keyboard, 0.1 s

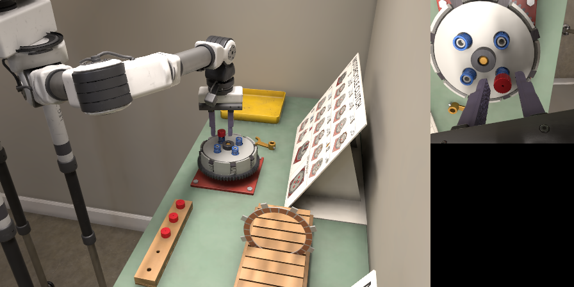R 0 567 977, 0 100 0, -100 0 5, 34. Base. Camera 685, -2 53 85, 100 3 0

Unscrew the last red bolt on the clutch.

> a1 x34
